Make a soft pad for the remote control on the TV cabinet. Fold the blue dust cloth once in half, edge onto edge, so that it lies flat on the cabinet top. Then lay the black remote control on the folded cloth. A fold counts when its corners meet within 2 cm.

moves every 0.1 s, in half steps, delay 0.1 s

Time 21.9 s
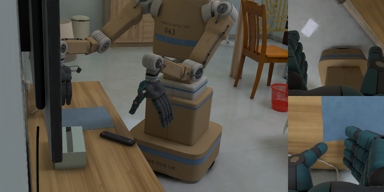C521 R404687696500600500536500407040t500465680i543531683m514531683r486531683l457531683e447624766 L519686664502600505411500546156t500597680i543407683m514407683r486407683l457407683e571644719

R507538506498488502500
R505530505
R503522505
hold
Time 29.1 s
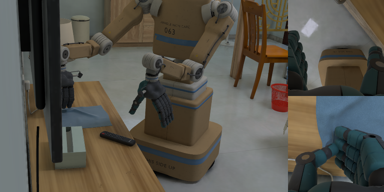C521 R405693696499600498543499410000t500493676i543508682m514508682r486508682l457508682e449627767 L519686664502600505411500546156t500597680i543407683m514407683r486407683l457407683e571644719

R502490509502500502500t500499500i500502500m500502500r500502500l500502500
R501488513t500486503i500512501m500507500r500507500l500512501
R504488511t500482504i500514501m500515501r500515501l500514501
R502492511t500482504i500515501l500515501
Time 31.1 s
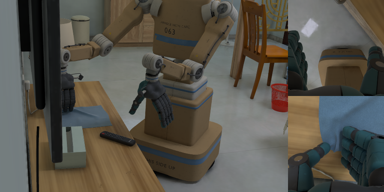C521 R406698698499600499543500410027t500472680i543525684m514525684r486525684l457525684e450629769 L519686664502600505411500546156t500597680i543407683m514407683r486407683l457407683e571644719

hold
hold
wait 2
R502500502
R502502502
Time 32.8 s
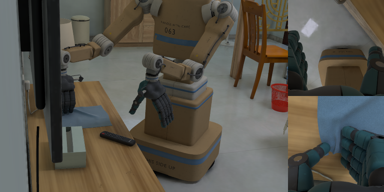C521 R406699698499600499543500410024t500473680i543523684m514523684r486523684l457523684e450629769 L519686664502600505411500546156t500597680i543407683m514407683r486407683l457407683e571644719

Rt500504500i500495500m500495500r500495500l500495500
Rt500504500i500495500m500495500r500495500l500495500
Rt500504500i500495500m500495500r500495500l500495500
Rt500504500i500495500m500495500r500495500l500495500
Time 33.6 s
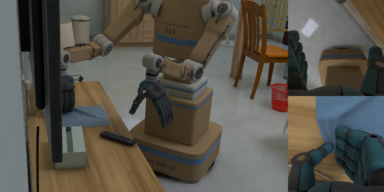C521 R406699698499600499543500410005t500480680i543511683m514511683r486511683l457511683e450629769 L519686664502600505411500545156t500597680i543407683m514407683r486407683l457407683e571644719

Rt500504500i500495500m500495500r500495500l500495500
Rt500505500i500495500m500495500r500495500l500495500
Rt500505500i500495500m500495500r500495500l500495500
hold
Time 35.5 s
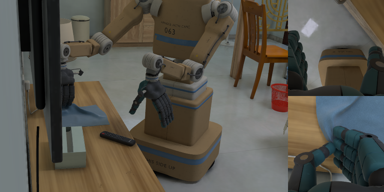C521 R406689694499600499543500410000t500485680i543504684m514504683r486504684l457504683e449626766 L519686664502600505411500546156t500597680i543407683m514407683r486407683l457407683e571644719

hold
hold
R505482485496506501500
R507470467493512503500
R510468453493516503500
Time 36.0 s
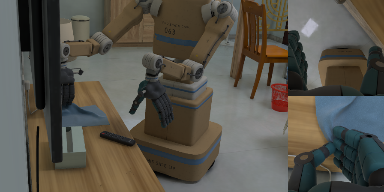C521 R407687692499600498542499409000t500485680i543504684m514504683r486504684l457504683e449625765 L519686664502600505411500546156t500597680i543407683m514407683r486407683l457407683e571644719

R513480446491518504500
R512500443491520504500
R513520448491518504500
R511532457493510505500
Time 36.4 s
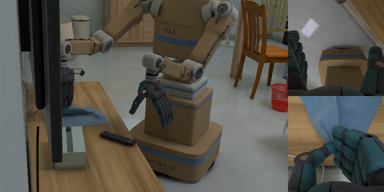C521 R408684680496600493529494404000t500485680i543504684m514504683r486504684l457504683e452621757 L519686664502600505411500546156t500597680i543407683m514407683r486407683l457407683e571644719

R509536469495504503500
R506528483498502502500
R506520493498502502500
R504508499
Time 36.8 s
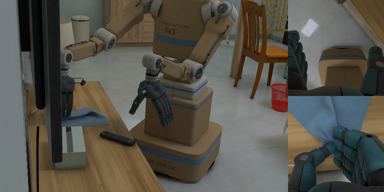C521 R409692672494599490524492403000t500485680i543504684m514504683r486504684l457504683e456616749 L519686664502600505411500546156t500597680i543407683m514407683r486407683l457407683e571644719

hold
hold
hold
hold
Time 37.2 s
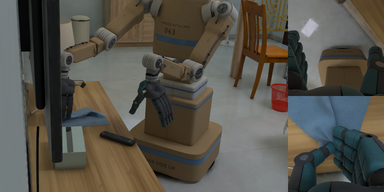C521 R409694671493599490523491403000t500485680i543504684m514504683r486504684l457504683e456616749 L519686664502600505411500545156t500597680i543407683m514407683r486407683l457407683e571644719

hold
hold
R505494507
hold
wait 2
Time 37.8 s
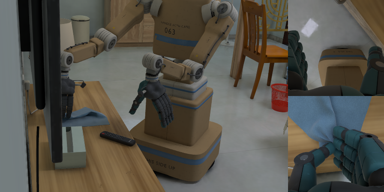C521 R409694671493599490523491403000t500485680i543504684m514504683r486504684l457504683e456616749 L519686664502600505411500545156t500597680i543407683m514407683r486407683l457407683e571644719

R499494512
R497494522
R494496527
R497496524
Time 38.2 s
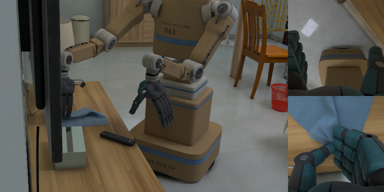C521 R409694673493599490523491403000t500485680i543504684m514504683r486504684l457504683e455618752 L519686664502600505411500546156t500597680i543407683m514407683r486407683l457407683e571644719

R501496516
hold
hold
hold
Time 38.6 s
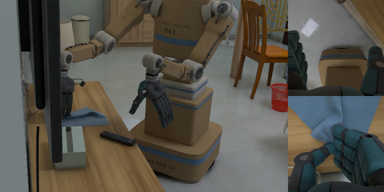C521 R408694676493599489523491403000t500485680i543504684m514504683r486504684l457504683e454621755 L519686664502600505411500545156t500597680i543407683m514407683r486407683l457407683e571644719

R499478512
R499462524
R497460534
R496470540
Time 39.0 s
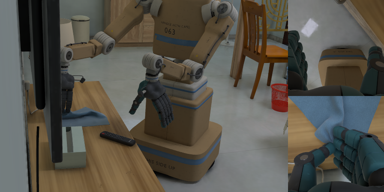C521 R407689681493599489523491403000t500485680i543504684m514504683r486504684l457504683e452624760 L519686664502600505411500546156t500597680i543407683m514407683r486407683l457407683e571644719

R493488543
R492504545
R495518544
R495524536
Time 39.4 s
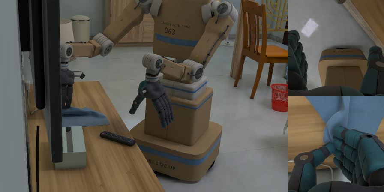C521 R406689689493599489523491403000t500485680i543504684m514504683r486504684l457504683e450628767 L519686664502600505411500545156t500597680i543407683m514407683r486407683l457407683e571644719

R499518522
R503506507
R504494489
R509488469
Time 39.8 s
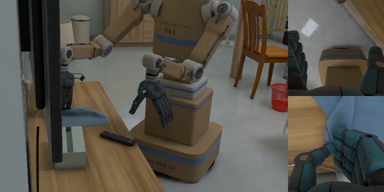C521 R405692691494599489523491403000t500485680i543504683m514504683r486504684l457504683e450630770 L519686664502600505411500546156t500597680i543407683m514407683r486407683l457407683e571644719

R511486455
R512492451
R511500455
R512506462
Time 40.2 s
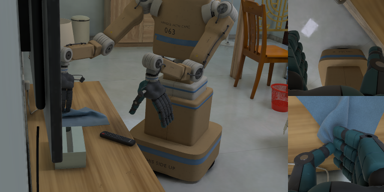C521 R407692682494599490523491403000t500485680i543504683m514504683r486504684l457504683e452626762 L519686664502600505411500546156t500597680i543407683m514407683r486407683l457407683e571644719

R510506471
R508504479
R504498491
hold
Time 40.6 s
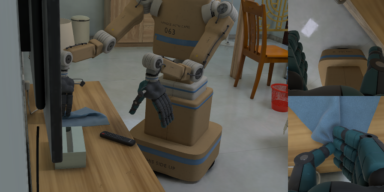C521 R408694676494599490523492403000t500485680i543504683m514504683r486504684l457504683e454620754 L519686664502600505411500545156t500597680i543407683m514407683r486407683l457407683e571644719

hold
R503496505
hold
Rt500511494i500499498m500499498r500499498l500499498
R504494503t500495498i500511499m500516501r500516501l500511499
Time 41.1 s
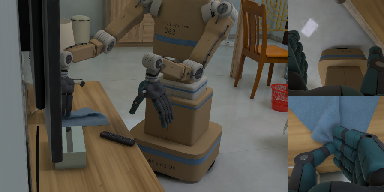C521 R408694676493599490523491403000t500485680i543504683m514504683r486504684l457504683e455620754 L519686664502600505411500545156t500597680i543407683m514407683r486407683l457407683e571644719

Rt500482500i500518500m500523502r500522500l500518500
Rt500478502i500523501m500516500r500519500l500523501
Rt500482502i500517500m500514500r500514500l500517500
Rt500490501m500510500r500510500
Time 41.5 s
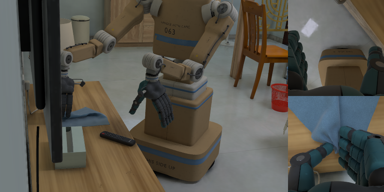C521 R408694676493599490523491403020t500476680i543521684m514521684r486521684l457521684e455620754 L519686664502600505411500545156t500597680i543407683m514407683r486407683l457407683e571644719

hold
Rm500503500r500503500
hold
R504494501
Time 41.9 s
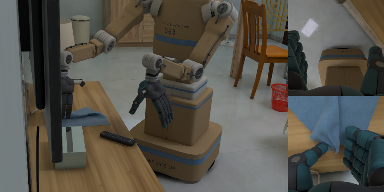C521 R408694676493599490523491403039t500466680i543531684m514531684r486531684l457531684e455620754 L519686664502600505411500546156t500597680i543407683m514407683r486407683l457407683e571644719

R508490483495500503500
R511482466492500507500
R512456472497500504500
R512432490503498496500
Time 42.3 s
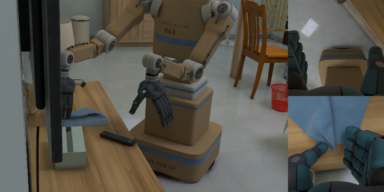C521 R409692670491599487523489403039t500466680i543531684m514531684r486531684l457531684e456619752 L519686664502600505411500545156t500597680i543407683m514407683r486407683l457407683e571644719

R518438514505490497500
R531464537506482499500
R544490554506476501500
R550502564504470501500
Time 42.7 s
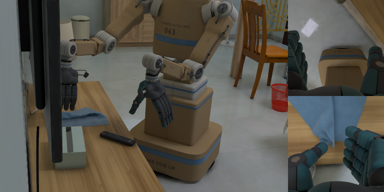C521 R414682674493599489532492406039t500466680i543531684m514531684r486531684l457531684e455621754 L519686664502600505411500546156t500597680i543407683m514407683r486407683l457407683e571644719

R553508568504468501500
R553508568506468501500
R553508566506468501500
R551510566504468501500
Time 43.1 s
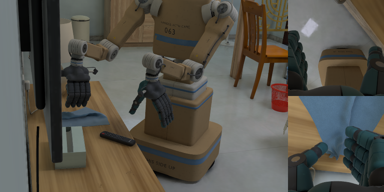C521 R425683688493599489554495416039t500466680i543531684m514531684r486531684l457531684e458636768 L519686664502600505411500545156t500597680i543407683m514407683r486407683l457407683e571644719

R551510566504468501500
R551508566506470501500
R547506557506474501500
R537506547504478501500
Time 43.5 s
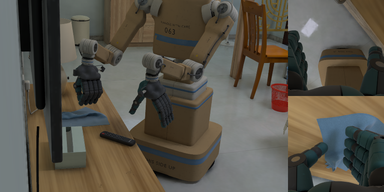C521 R436685702494599490572498431039t500466680i543531684m514531684r486531684l457531684e463646781 L519686664502600505411500546156t500597680i543407683m514407683r486407683l457407683e571643719

R523502527504488499500
hold
R502498500
hold
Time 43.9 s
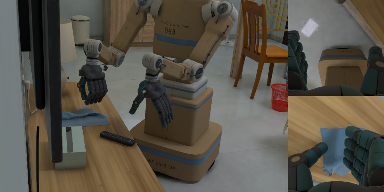C521 R440686707494599491577499436039t500466680i543531684m514531684r486531684l457531684e466649786 L519686664502600505411500546156t500597680i543407683m514407683r486407683l457407683e571643719

hold
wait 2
R502496498
hold
hold
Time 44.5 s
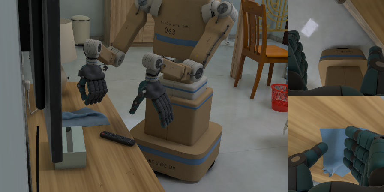C521 R440686707495599491577499436039t500466680i543531684m514531684r486531684l457531684e466649785 L519686664502600505411500546156t500597680i543407683m514407683r486407683l457407683e571643719

hold
R499516504503498496500
R497536505508498493500
R496540507509498494500
R499534506509498496500
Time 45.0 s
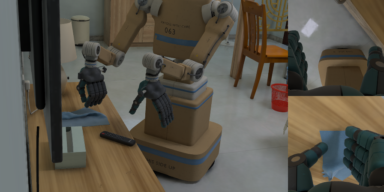C521 R440692707498600495578499437039t500466680i543531684m514531684r486531684l457531684e466649785 L519686664502600505411500545156t500597680i543407683m514407683r486407683l457407683e571644719

R499526506507500495500
R499518504505500497500
R499508504
hold
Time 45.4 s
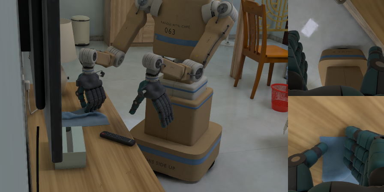C521 R439698708501600500578499438039t500466680i543531684m514531684r486531684l457531684e466649783 L519686664502600505411500546156t500597680i543407683m514407683r486407683l457407683e571644719

hold
hold
hold
R502500500
R502502500
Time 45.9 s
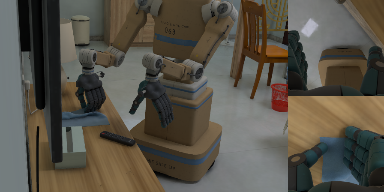C521 R439698709501600500578499438039t500466680i543531684m514531684r486531684l457531684e466649784 L519686664502600505411500546156t500597680i543407683m514407683r486407683l457407683e571644719

R502504500
hold
hold
hold
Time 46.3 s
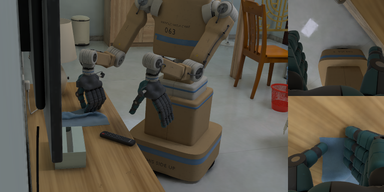C521 R439698708500600500578500438039t500466680i543531684m514531684r486531684l457531684e467649783 L519686664502600505411500546156t500597680i543407683m514407683r486407683l457407683e571643719

Rt500499500
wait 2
R502502502t500504500i500495500m500495500r500495500l500495500
hold
Ri500495500m500495500r500495500l500495500
Rt500504500i500495500m500495500r500495500l500495500
Rt500504500i500495500m500495500r500495500l500495500
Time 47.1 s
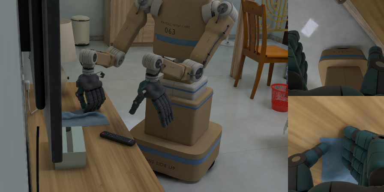C521 R439698708500600500578500438033t500468680i543527683m514527683r486527683l457527683e467649783 L519686664502600505411500546156t500597680i543407683m514407683r486407683l457407683e571643719

Rt500504500i500495500m500495500r500495500l500495500
R502504502t500504500i500495500m500495500r500495500l500495500
Rt500504500i500495500m500495500r500495500l500495500
Ri500495500m500495500r500495500l500495500
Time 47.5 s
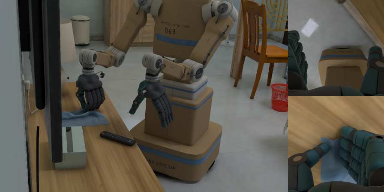C521 R439698708500600500578500438024t500471680i543521683m514521683r486521683l457521683e467649783 L519686664502600505411500546156t500597680i543407683m514407683r486407683l457407683e571643719

R502502502t500504500i500495500m500495500r500495500l500495500
Ri500495500m500495500r500495500l500495500
Rt500503501i500495500m500495500r500495500l500495500
Rt500503501i500495500m500495500r500495500l500495500
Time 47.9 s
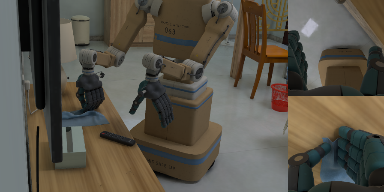C521 R439698708500600500578500438014t500475680i543515683m514515683r486515683l457515683e467649783 L519686664502600505411500546156t500597680i543407683m514407683r486407683l457407683e571643719

R504504503t500504500i500495500m500495500r500495500l500495500
Rt500504500i500495500m500495500r500495500l500495500
Rt500504500i500495500m500495500r500495500l500495500
R504502503t500504500i500495500m500495500r500495500l500495500
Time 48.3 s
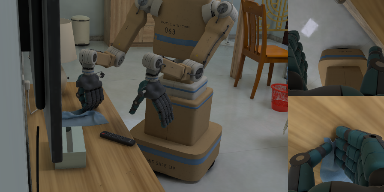C521 R439698708500600500578500438005t500478680i543509683m514509683r486509683l457509683e467649783 L519686664502600505411500546156t500597680i543407683m514407683r486407683l457407683e571643719

Rt500504500i500495500m500495500r500495500l500495500
hold
R502504502t500504500
Rt500499500i500499500m500499500r500499500l500499500
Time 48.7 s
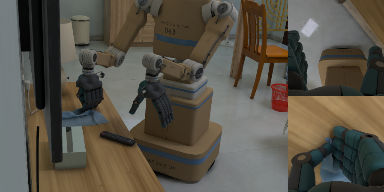C521 R439698708500600500578500438000t500481680i543504683m514504683r486504683l457504683e467649783 L519686664502600505411500546156t500597680i543407683m514407683r486407683l457407683e571643719

Rt500507498i500497499m500497499r500497499l500497499
Rt500514494i500494497m500494497r500494497l500494497
Rt500519492i500492496m500492496r500492496l500492496
R502502502
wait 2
R502484500
R504470499
